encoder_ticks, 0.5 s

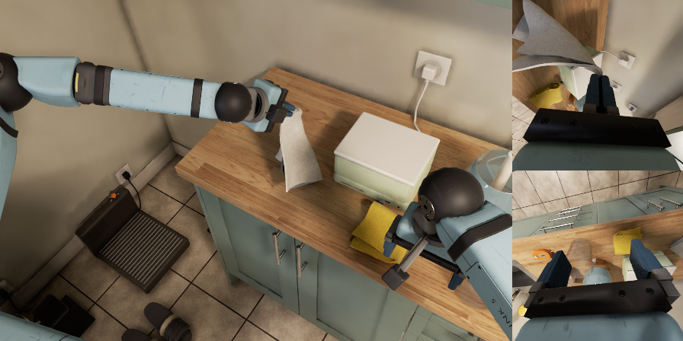R joints 108 49 -93 104 -76 97 -124, 565 -268 1126, 0 0 -100, 0 100 0, 94. L joints 118 26 -118 93 66 -48 -18, 751 112 1128, 76 -15 -64, 63 -10 77, 3. Torso joints 239. Camera 186 -287 1775, 47 42 -77, 57 -82 -10
3274,2601,993,3236,1184,3155,642,94,3392,2347,709,3103,2802,1507,1845,3,239

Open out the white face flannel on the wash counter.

3274,2600,993,3234,1184,3156,641,94,3480,2346,729,3103,2913,1370,1852,0,239
